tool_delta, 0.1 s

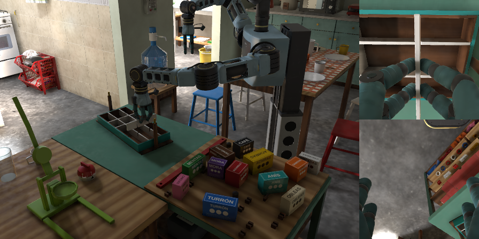R 39 474 1816, 0 100 0, 0 0 -100, 112, tips 19 -66 131, 19 66 131, -19 66 131, -19 -66 131. L -180 675 1353, 0 100 0, 63 0 -78, 0, tips 18 6 131, 19 -9 131, -19 -8 131, -19 6 130. Base. Camera 779, -1 45 89, 100 2 0

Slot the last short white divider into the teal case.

R500500500 L501503513504497503500t500479488i501533478m501531479r501472481 B500500500
